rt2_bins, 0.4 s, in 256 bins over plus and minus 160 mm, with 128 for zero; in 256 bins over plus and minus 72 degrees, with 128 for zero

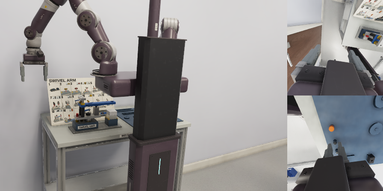R 233 -295 49, 0 0 -100, 100 0 0, 20. L 268 474 312, 0 1 -100, 0 -100 -1, 94. Base. Camera -1060 650 551, 83 -52 -23, -51 -86 7

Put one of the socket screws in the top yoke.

0 128 129 115 128 128 128 200 128 128 128 128 128 128 0 128 128 128
